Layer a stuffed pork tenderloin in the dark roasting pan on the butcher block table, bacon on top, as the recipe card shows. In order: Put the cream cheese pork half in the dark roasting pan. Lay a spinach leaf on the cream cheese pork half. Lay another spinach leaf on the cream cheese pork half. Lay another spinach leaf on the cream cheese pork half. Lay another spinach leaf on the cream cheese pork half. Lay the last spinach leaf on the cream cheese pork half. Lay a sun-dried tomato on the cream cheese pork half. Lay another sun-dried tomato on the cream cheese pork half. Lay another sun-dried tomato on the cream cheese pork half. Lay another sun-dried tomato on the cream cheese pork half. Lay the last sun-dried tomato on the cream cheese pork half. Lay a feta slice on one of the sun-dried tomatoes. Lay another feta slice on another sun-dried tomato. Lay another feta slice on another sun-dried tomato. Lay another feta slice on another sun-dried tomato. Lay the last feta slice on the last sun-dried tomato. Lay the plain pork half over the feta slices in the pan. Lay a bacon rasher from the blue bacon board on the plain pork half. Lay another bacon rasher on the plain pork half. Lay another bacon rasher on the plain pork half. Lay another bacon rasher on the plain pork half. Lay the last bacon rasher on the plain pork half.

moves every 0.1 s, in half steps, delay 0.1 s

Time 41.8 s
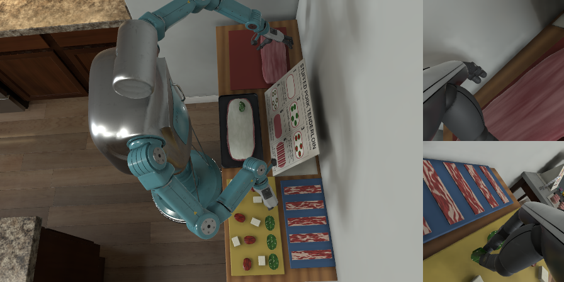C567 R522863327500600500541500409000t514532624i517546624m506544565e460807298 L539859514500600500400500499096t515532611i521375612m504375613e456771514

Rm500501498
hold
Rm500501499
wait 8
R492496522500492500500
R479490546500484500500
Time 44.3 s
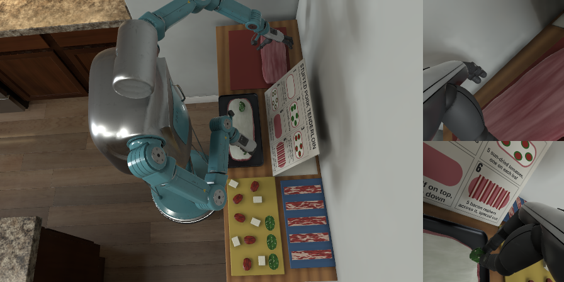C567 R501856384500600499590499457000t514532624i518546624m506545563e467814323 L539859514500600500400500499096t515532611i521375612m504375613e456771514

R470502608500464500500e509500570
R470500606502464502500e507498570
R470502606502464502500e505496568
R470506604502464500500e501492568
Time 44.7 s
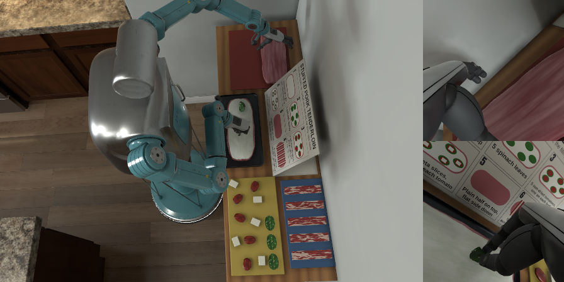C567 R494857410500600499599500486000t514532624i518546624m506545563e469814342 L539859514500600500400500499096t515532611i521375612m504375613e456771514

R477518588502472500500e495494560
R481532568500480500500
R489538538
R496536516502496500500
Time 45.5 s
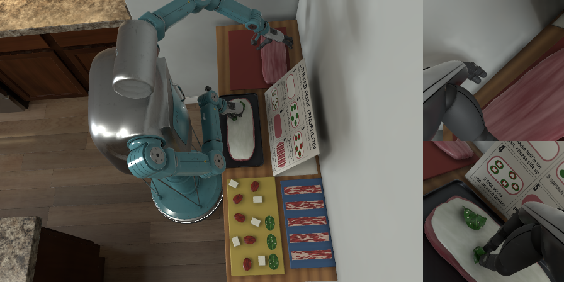C567 R489865428500600500600500506000t514532624i518546624m506545563e466814353 L539859514500600500400500499096t515532611i521375612m504375613e456771514

Rt502510497i500493497m500500501
Rt502503499i499505501m500499505
Rt502495500i498518502m500498510
Rt502492500i498518501m500500508
Ri498520500m500500506
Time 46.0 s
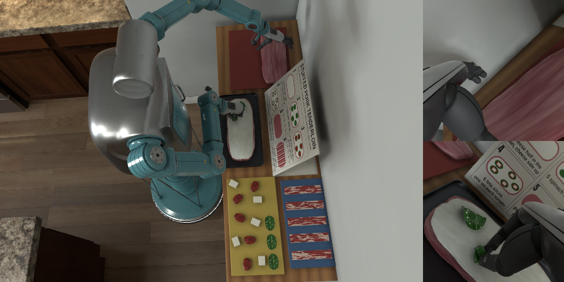C567 R489865428500600500600500506000t515532624i517551626m506544568e466814353 L539859514500600500400500499096t515532611i521375612m504375613e456771514

Ri499511499
hold
Ri500501500m500500501
hold
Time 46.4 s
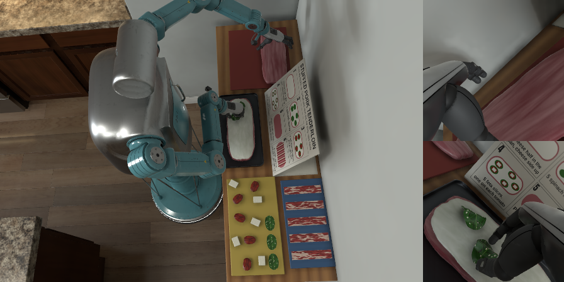C567 R489865428500600500600500506018t515524624i515569625m506544574e466814353 L539859514500600500400500499096t515532611i521375612m504375613e456771514

hold
R502488498
R502468496
R506458478500506500500
R513464444500514500500e515496460
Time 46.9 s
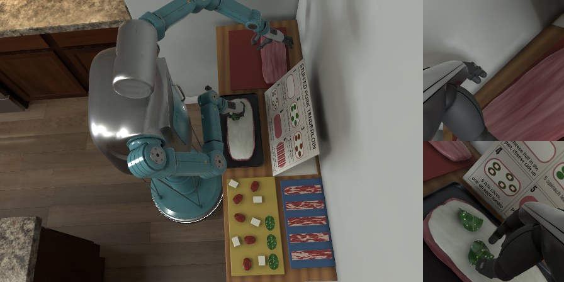C567 R490861427500600500600500505018t515524624i515570625m506544574e467814351 L539859514500600500400500499096t515532611i521375612m504375613e456771514

R519478414500522500500e513502436
R522490396500528500500e505506424
R524498388498530500500e497506418
R526500388498530500500e493502418
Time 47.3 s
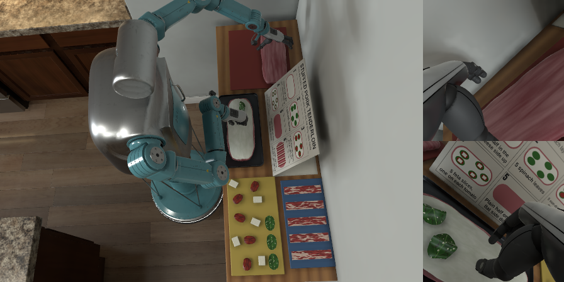C567 R493857412500600500600500491018t515524624i515570625m506544574e469814340 L539860514500600500400500499096t515532611i521375612m504375613e456771514

R526502388500530500500e489498418
R524502386500532500500e487494418
R524500386498532500500e485490420
R524500386498530500500e483486422
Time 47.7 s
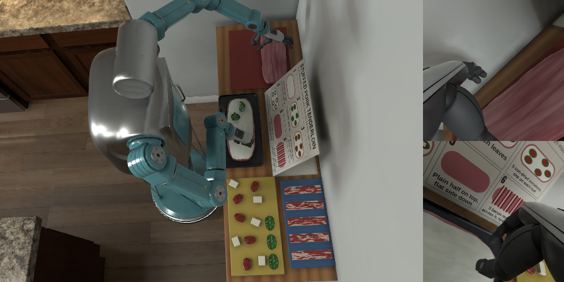C567 R499857384501600501594500466018t515524624i515570625m506544574e466813318 L539859514500600500400500499096t515532611i521375612m504375613e456771514

R526500386500530500500e481482422
R526500386500530500500e479478426
R526502388498532500500e477474432
R528502388498532500500e477472436
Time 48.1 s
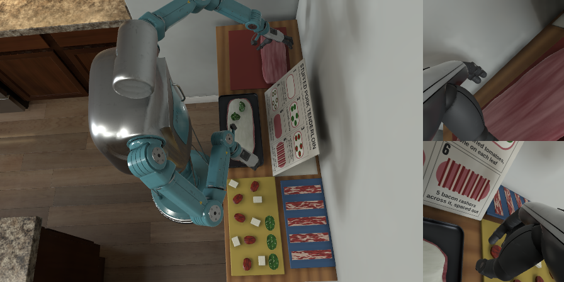C567 R504857360501600500584500446018t515524624i515570625m506544574e461809302 L539859514500600500400500499096t515532611i521375612m504375613e456771514

R530506388500530500500e479470440
R534508389500530500500e481468444
R540510391500530500500
R544512393498530500500
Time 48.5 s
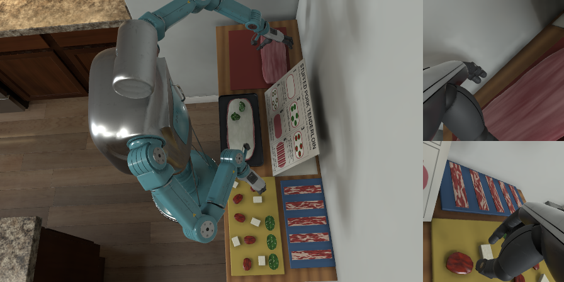C567 R510858339500600500572500430018t515524624i515570625m506544574e458804292 L539859514500600500400500499096t515532611i521375612m504375613e456771514

R542514399498530500500
R539514407500528500500
R535514419500524500500
R527512434500518500500e502486490
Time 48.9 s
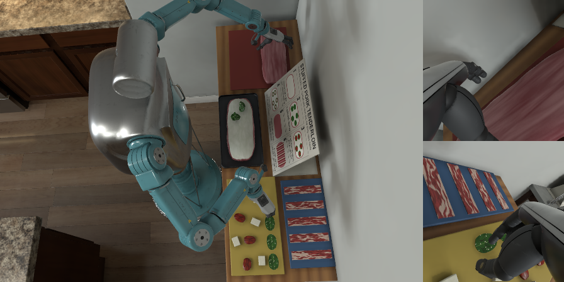C567 R520861315500600500553500415018t515524624i515570625m506544574e456798286 L539859514500600500400500499096t515532611i521375612m504375613e456771514

R519508456500512498500
hold
hold
R500500500498500500500
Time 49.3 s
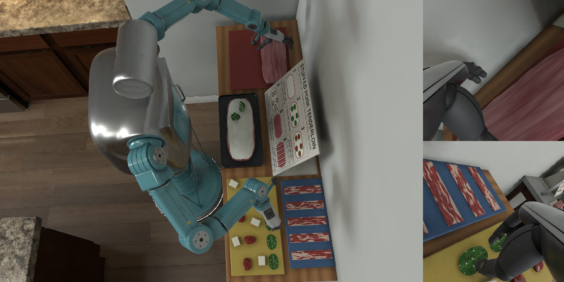C567 R523863308500600500547500412018t515524624i515570625m506544574e456797285 L539859514500600500400500499096t515532611i521375612m504375613e456771514

R500500500
hold
R500508500500502500500
R498522500500504500500
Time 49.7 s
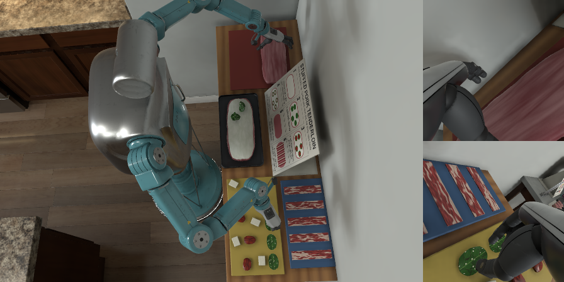C567 R523863308500600500547499412018t515524624i515570625m506544574e456798285 L539859514500600500400500499096t515532611i521375612m504375613e456771514

R498532500500504500500
R498536500500504500500
R498532500
R498524500
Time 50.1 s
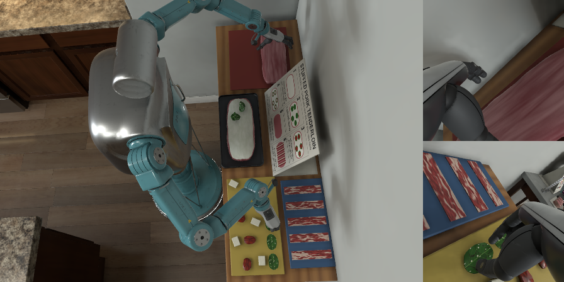C567 R523870308500600500544500410018t515524624i515570625m506544574e456801288 L539859514500600500400500499096t515532611i521375612m504375613e456771514

R500514500
R500506500
Rt500501500
hold
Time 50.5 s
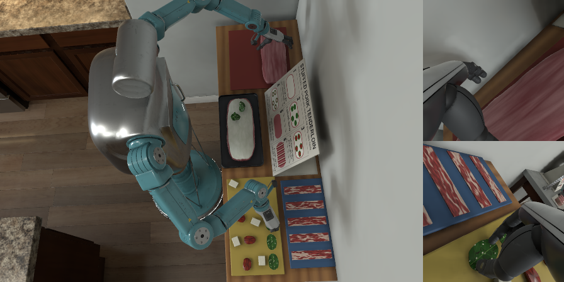C567 R523871308500600500544500410018t515524624i515569625m506544574e456801288 L539859514500600500400500499096t515532611i521375612m504375613e456771514

hold
Rt500505500i500496500
hold
Rt500505500i500495500
Rt500506500i500495500
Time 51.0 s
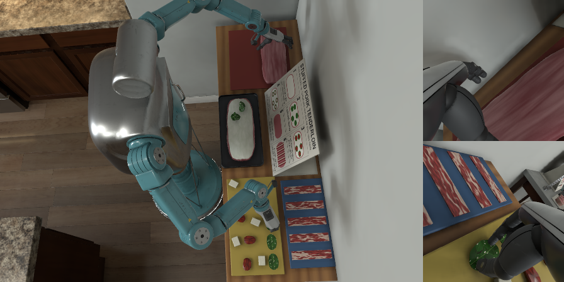C567 R523871308500600500544500410015t515525625i515567625m506544574e456801288 L539859514500600500400500499096t515532611i521375612m504375613e456771514

Rt500501500i500495500
Ri500495500
Ri501494500
Ri501494500
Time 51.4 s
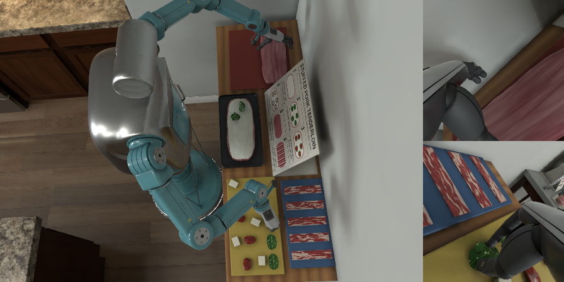C567 R523871308500600500544500410013t515525625i515562626m506544574e456801288 L539859514500600500400500499096t515532611i521375612m504375613e456771514

Ri501493500
Ri501493499
Ri501492499
Ri501492499
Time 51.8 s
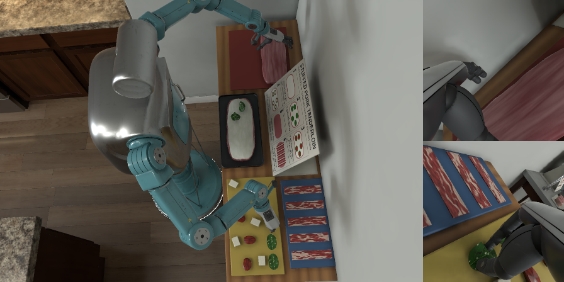C567 R523871307501600500544499410009t515525625i516555626m506544574e456801288 L539859514500600500400500499096t515532611i521375612m504375613e456771514

R498502502
R500496500i501494499
R500484500t501506499
R500472500t501511498i501494498m500500497
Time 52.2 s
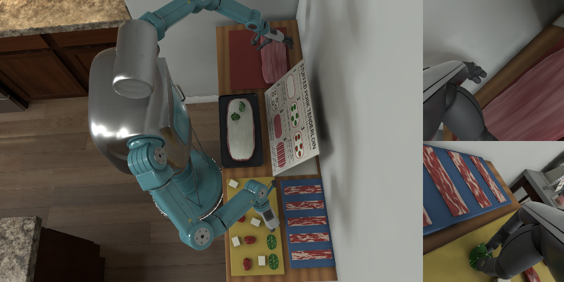C567 R523870308500600500544500410004t515527625i518547624m506544574e456801288 L539859514500600500400500499096t515532611i521375612m504375613e456771514

R500464500t501513497i501492497
R500462500m500500497
R500472500t501511497i502491496m500500497
Rt501512497i502490496m500500497
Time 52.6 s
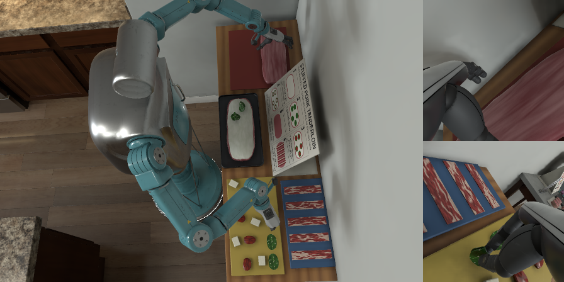C567 R523863308500600500544500410000t515531624i517547624m506544571e456799286 L539859514500600500400500499096t515532611i521375612m504375613e456771514

R500498500m500500497
R500500500m500500497
Rm500500497
Rm500500497
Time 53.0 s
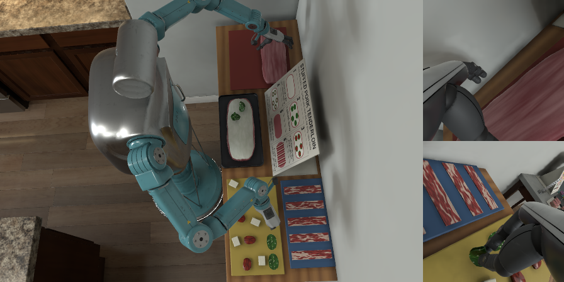C567 R523863308500600500544500410000t516532624i519546624m506544567e456798285 L539859514500600500400500499096t515532611i521375612m504375613e456771514

Rm500500497
hold
Rm500501498
hold
hold
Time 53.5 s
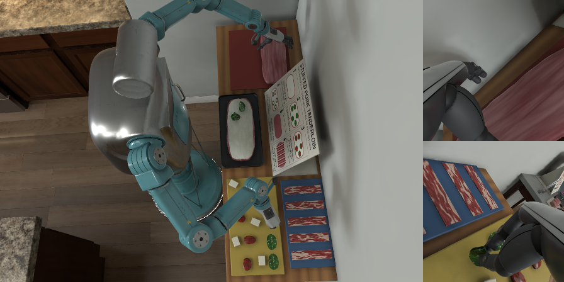C567 R523863308500600500544500410000t516532624i519546624m506545563e456798285 L539859514500600500400500499096t515532611i521375612m504375613e456771514

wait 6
R494496522500494500500
R485490548500484500500e504500502
R477486574500476500500e506504506
R473482588500472500500e508510514
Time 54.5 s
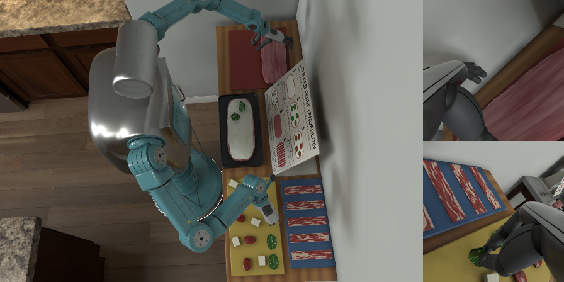C567 R520861314500600500551499414000t516532624i519546624m506545563e456799286 L539859514500600500400500499096t515532611i521375612m504375613e456771514

R470482600500468500500
R470484604500464500500
R470486608500464500500
R472488612500464502500e523524546
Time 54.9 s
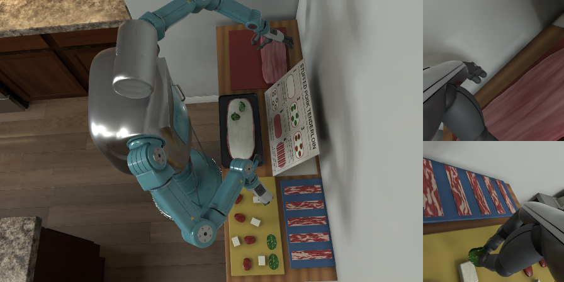C567 R514858335501600499570499429000t516532624i519546624m506545563e459803292 L539859514500600500400500499096t515532611i521375612m504375613e456771514

R476494614500464502500e527524552
R480498614500464500500e527524558
R480502614502464500500e523524562
R480502612502466500500e523520564
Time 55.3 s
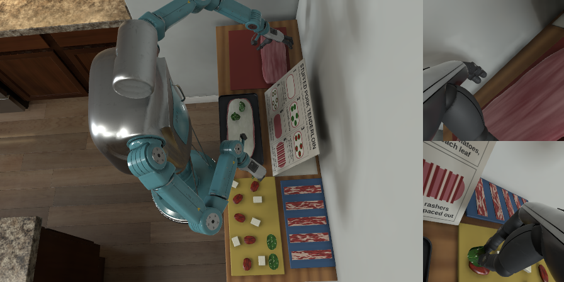C567 R509856360501600499586499450000t516532624i519546624m506545563e464808305 L539859514500600500400500499096t515532611i521375612m504375613e456771514

R480504610500466500500e521516566
R480502610500464500500e521512568
R482502612502464500500e521510570
R482500614502464502500e519508574
